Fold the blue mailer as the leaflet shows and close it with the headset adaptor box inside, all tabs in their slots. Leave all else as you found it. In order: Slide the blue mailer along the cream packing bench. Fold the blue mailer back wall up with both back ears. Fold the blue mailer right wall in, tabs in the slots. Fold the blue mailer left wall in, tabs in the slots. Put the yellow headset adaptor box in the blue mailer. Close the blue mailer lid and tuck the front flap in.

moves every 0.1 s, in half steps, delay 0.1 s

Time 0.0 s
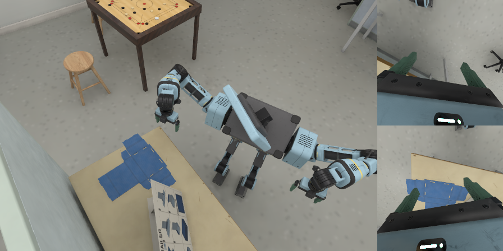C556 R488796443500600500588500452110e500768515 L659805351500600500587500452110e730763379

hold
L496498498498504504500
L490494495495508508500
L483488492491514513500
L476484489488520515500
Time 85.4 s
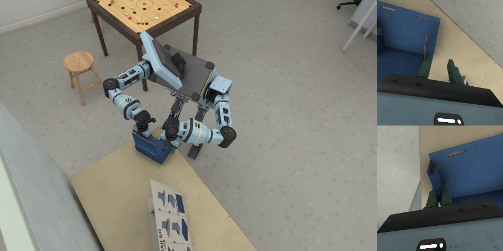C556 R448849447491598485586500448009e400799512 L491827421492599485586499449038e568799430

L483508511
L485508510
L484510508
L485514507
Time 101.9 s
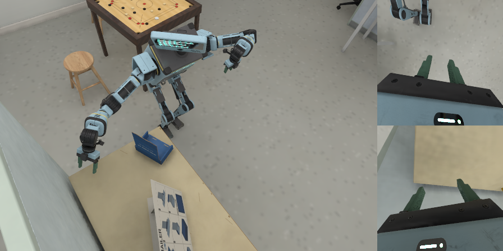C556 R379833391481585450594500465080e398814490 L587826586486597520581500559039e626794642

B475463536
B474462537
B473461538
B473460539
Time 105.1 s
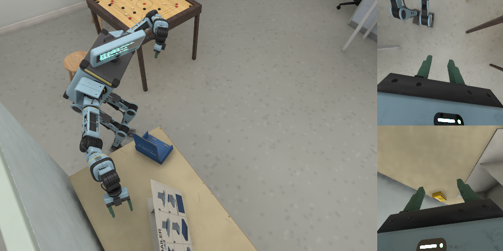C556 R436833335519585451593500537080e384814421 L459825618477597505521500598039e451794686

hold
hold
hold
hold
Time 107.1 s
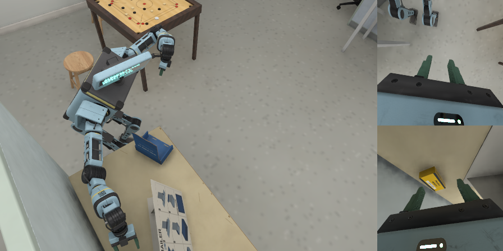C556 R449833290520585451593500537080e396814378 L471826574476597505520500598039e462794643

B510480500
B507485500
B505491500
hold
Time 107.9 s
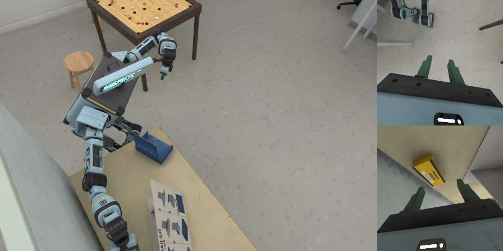C556 R452833282520585451593500537080e399814367 L474826565476597505520500598039e465794633

hold
hold
R498504497500498500500
R495512489500496500503
R492520484500494500503
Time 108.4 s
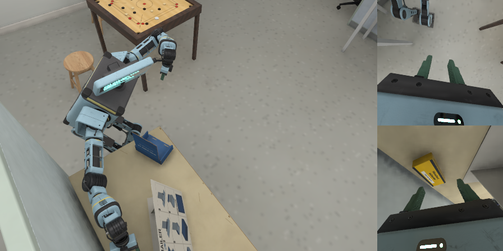C556 R452833281520585451593500538080e399814367 L474826565476597505520500598039e465794633

R491522482500494500503
R490524480500494500495
R492524479500492500500
R495526484
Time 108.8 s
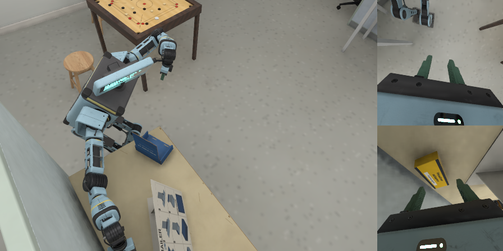C556 R450838277522585452591500542078e400814367 L474826565476597505520500598039e465794633

R498528489
R498532494500498500500
R501532497
R499526498
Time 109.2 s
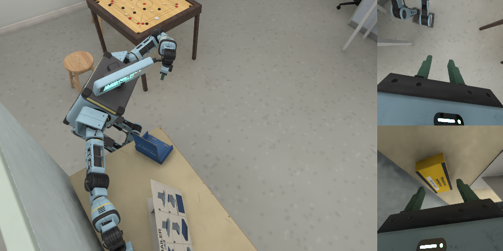C556 R449844275524585453590500544078e402814368 L474826565476597505520500598039e465794633

R499518498
hold
R500502500
hold
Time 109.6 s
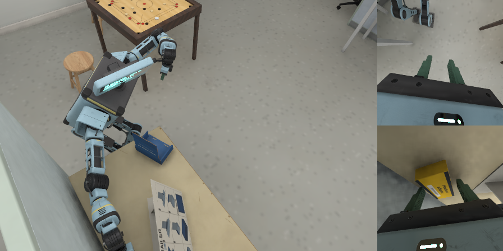C556 R449848274524585453589500545078e401816368 L474826565476597505520500598039e465794633

R500500500500500500494
hold
hold
R500500500500500500494
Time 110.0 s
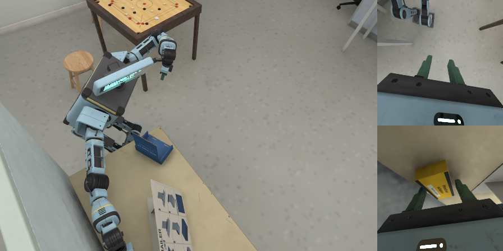C556 R449848274524585453590500545072e401816368 L474826565476597505520500598039e465794633

hold
R500500500500500500494
hold
R500500500500500500494
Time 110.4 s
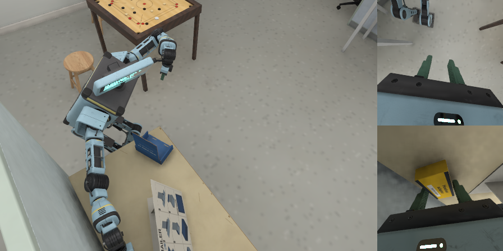C556 R449848274524585453590500545060e401816368 L474826565476597505520500598039e465794633

hold
R500500500500500500494
hold
R500500500500500500494
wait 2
R501490502
R501480502
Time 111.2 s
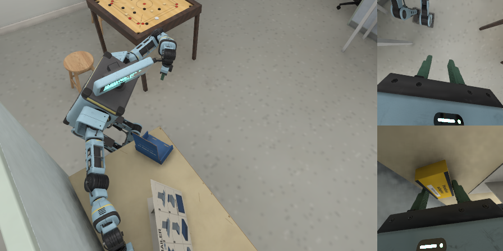C556 R449848274524585453590500545056e401816368 L474826565476597505520500598039e465794633

R502470503
R503464505
R505464511
R506464517
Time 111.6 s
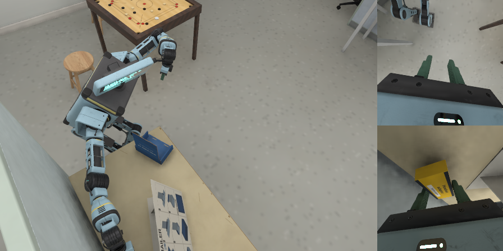C556 R449842275524585453589500545056e402814368 L474826565476597505520500598039e465794633

R505466518
R506468517
R507474515
R506482510
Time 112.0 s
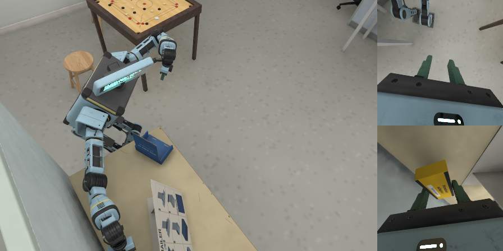C556 R451835279524585453590500545056e400814367 L474826565476597505520500598039e465794633

R503490505
hold
hold
hold
B499502500
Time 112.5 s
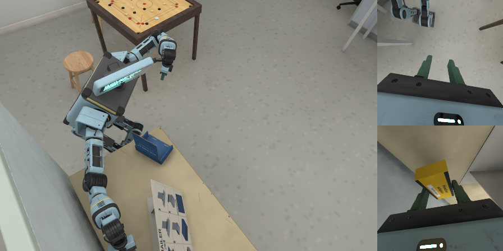C556 R451833280524585453590500545056e400813367 L474826565476597505520500598039e465794633

B498506500
B495511500
B493517500
B490522500
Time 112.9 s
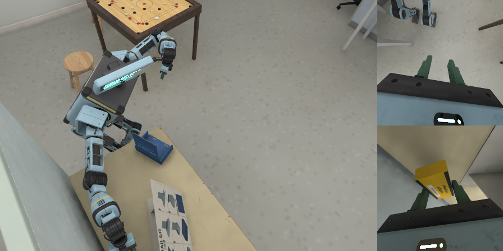C556 R451833283524585453589500545056e399813370 L473826568476597505520500598039e465794635

B488527500
B487531499
B486534499
B485535500
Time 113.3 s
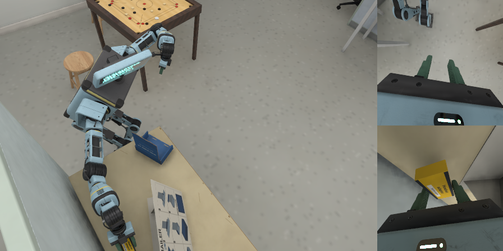C556 R448833296524585453590500544056e397813382 L470826581477597505520500598039e462794647

B485536500
B485536500
B485534499
B486531500
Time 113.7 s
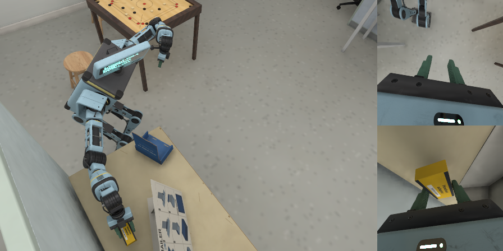C556 R444833313524585453590500544056e393813398 L467826597476597505520500598039e459794663

B488528500
B490524500
B492520499
B494514500
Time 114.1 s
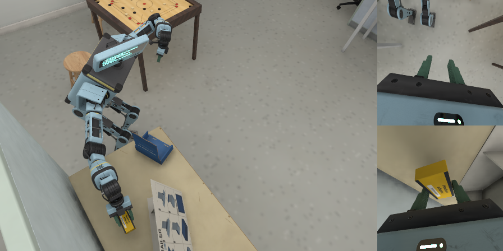C556 R441833325523585453590500544056e390813411 L465826610476597505520500598039e456794677

B497508500
hold
B501502498
B503504496
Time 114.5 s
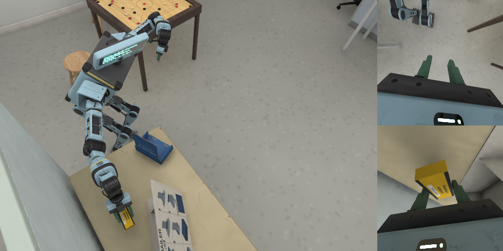C556 R441833328523585453590500544056e389813416 L464826613476597505521500598039e456794681

B505507493
B507510491
B509512489
B511514487
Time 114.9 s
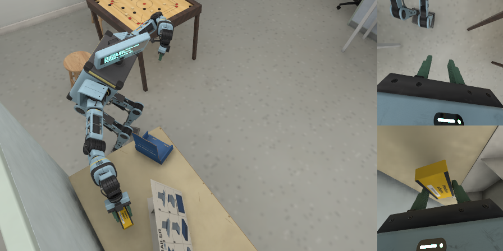C556 R438833329522585452591500542056e389813417 L468826613477597506523500597039e460794681

B513517484
B514519482
B516521480
B517523478
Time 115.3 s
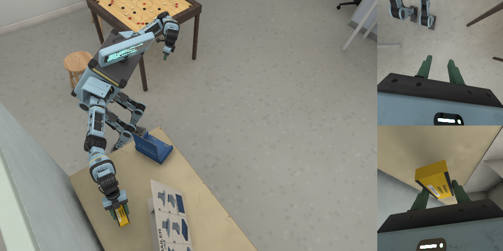C556 R434833332520585451593500538056e389813422 L478826614477597507527500596039e472794683

B519525476
B521527474
B522529472
B523530470
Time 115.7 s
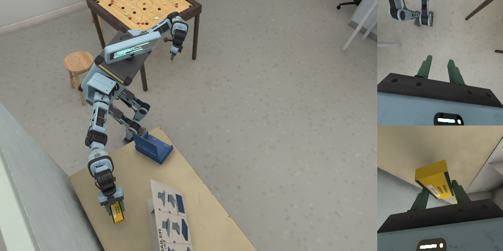C556 R427833337516585450595500531056e389813429 L492825615478597509535500594039e491794683

B525532469
B526533468
B527535467
B528536465
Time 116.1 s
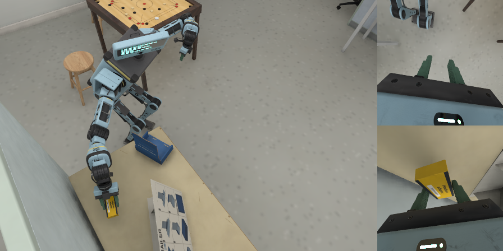C556 R419833343512585448598500522056e390813439 L510826614478597511543500590039e515794682

B529537464
B530537463
B530538463
B530539463
